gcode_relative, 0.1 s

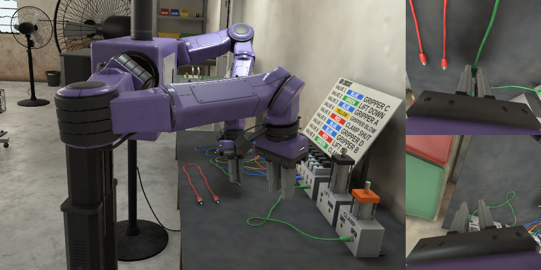R 427 -360 213, 14 14 -98, -70 72 0, 23. L 348 32 57, 11 -26 -96, 92 38 0, 12. Base. Camera 305 -1079 541, -6 95 -30, 100 8 5

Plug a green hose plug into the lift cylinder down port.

T2 G91 G1 X0.1 Y-0.4 Z-0.2 A0.0 B0.0 C0.0 S0.3
